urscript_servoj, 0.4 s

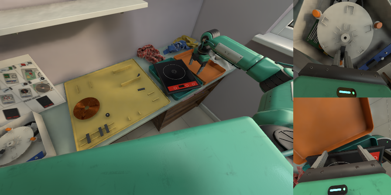R joints 68 61 -65 86 -101 94 108, 619 -469 885, 0 0 -100, -100 -7 0, 100. L joints 66 116 -87 117 -89 68 -27, 275 630 865, 1 0 -100, -48 -88 0, 13. Torso joints 583. Base. Camera 122 -13 1361, 54 -11 -83, -20 -98 0
servoj([1.1797, 1.0659, -1.1347, 1.5022, -1.7603, 1.6421, 1.8895]) # right
rq_move(23) # right
servoj([1.1513, 2.0275, -1.5164, 2.0491, -1.5551, 1.1898, -0.4762]) # left
rq_move(225) # left
set_torso([0.583])
set_base([0.000, 0.000, 0.0000])

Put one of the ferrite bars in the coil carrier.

servoj([1.1491, 2.0229, -1.5151, 2.0524, -1.5578, 1.1898, -0.4502]) # left
rq_move(255) # left
set_base([0.000, 0.000, 0.0002])
